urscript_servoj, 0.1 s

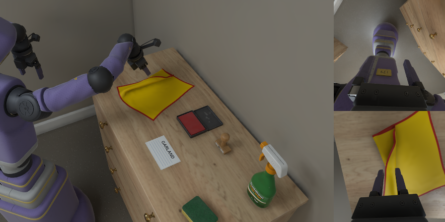R joints -27 120 32 81 96 -70 52, 438 -411 935, 31 -27 -91, -66 -75 0, 26. L joints 120 8 -69 114 119 -102 113, 225 -34 988, 0 0 -100, 0 -100 0, 68. Torso joints 235. Camera -471 -773 1756, 65 19 -74, 30 -95 1
servoj([-0.4764, 2.0883, 0.5555, 1.4081, 1.6683, -1.2204, 0.9088]) # right
rq_move(158) # right
servoj([2.0940, 0.1460, -1.1972, 1.9907, 2.0805, -1.7861, 1.9698]) # left
rq_move(0) # left
set_torso([0.235])

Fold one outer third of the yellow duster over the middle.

servoj([-0.3886, 2.0826, 0.5269, 1.6063, 1.6852, -1.3328, 1.1590]) # right
servoj([2.0944, 0.1457, -1.1972, 1.9910, 2.0797, -1.7859, 1.9700]) # left
